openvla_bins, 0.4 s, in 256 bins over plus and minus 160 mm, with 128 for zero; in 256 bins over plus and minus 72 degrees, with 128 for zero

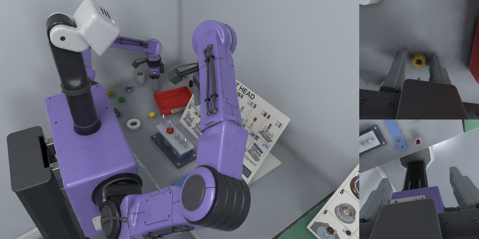R 74 -17 835, 0 72 70, 41 64 -65, 94. L -119 -171 1604, 0 72 70, 5 70 -72, 39. Base. Camera 1014, 0 -72 -70

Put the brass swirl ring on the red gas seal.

128 128 128 128 128 128 255 128 128 128 128 128 128 105 128 128 128
